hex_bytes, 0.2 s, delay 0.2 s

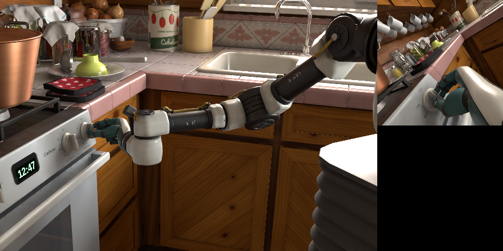R -254 432 1222, -94 20 27, 24 -16 96, 5, tips 16 37 124, 23 58 125, 6 56 125, -10 40 62, -21 39 57. Camera 1303, 1 32 95, 100 -3 0

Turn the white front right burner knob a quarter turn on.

8057FF7F77F77FD46AFFF80080080080080080080580E7FF8017FF7F37F88017ED
